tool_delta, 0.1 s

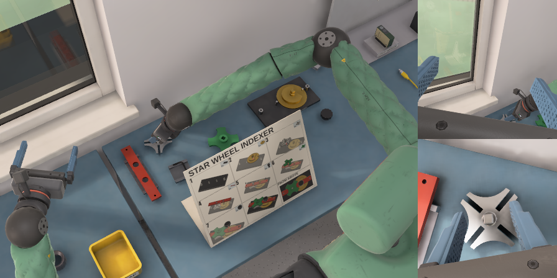R -198 1585 1046, -44 86 26, 51 0 86, 52. L -394 1109 689, 6 7 100, 99 10 -7, 110. Base. Camera 1647, -1 84 54, 100 1 0

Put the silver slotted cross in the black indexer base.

R498499504500500500482 L500499500 B500500500
